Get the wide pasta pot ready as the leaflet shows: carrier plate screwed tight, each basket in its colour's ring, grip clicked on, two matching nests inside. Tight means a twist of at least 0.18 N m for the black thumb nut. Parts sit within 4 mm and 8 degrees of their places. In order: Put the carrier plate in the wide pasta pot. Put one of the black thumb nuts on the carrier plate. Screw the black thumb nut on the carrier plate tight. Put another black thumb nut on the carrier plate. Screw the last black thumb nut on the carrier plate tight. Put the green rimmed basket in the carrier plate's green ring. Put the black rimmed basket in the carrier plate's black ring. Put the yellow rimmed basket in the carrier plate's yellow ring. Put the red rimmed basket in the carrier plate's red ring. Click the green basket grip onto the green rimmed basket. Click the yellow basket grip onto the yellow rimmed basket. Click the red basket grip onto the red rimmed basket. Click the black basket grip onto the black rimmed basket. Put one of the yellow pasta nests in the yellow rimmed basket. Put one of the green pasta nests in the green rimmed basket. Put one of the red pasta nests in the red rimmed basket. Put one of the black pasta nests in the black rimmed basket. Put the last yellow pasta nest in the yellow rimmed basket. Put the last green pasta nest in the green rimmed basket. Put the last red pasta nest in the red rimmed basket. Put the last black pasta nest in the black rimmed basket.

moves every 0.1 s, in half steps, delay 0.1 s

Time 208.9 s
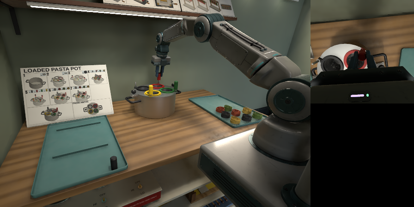C521 R507562513491598519590500543021e552491424

R500516500
R502514499
R500512500
R500508500
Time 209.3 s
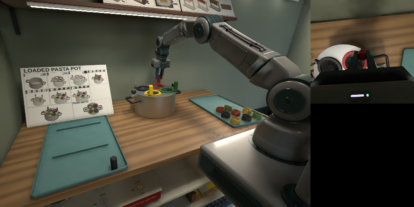C521 R507565513491598519590500543021e552492424

R500508500
hold
R500506500
R500502500
R500496500
R500492500
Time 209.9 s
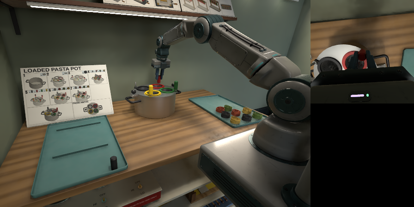C521 R507565513491598519590500543021e552492424

R500490500
R500492500
hold
hold
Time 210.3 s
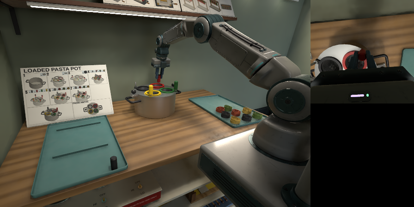C521 R507564513491598519590500543021e552491424

hold
R502502499498496501500
R502506499498494501500
R501506502
R500504500
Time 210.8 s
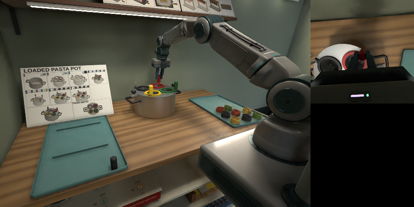C521 R507565513490598518589501545021e553492425

hold
hold
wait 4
R499500498
R496498497
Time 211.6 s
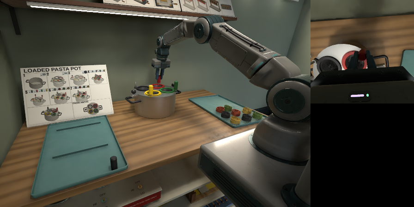C521 R507565513490598518589501545021e553492425

hold
hold
R502500499
R502500499500500500517
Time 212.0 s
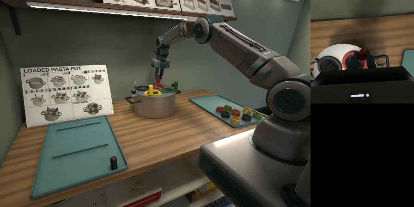C521 R507565513490598518589501545021e553492425

hold
hold
hold
R500490500
R500472500
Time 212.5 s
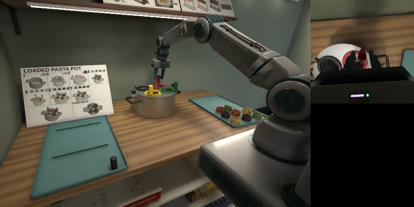C521 R507564512490598518589501545038e553492424

R503458483500498500500
R511454455502494499500
R515462421503484501500e514402433
R516478401503474501500
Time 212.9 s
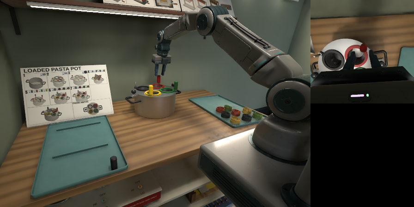C521 R509556504489598519587500550038e555479417

R516494395503468501503
R511500399503464501500
R509500400503462501496
R507498399503462501500
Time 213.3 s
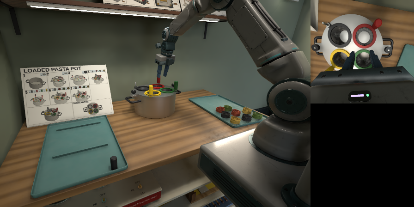C521 R511555483483597518572499570037e562462403

R503498396503462501500
R500500394501462502500
R495502393501462502500
R492502393501462502500
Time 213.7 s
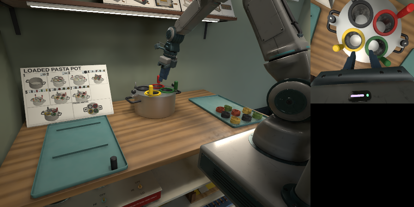C521 R511555461477596515550498587037e570453392

R491502391501462502500
R489504390501462502500
R485508392502462504500
R479508392502462504500
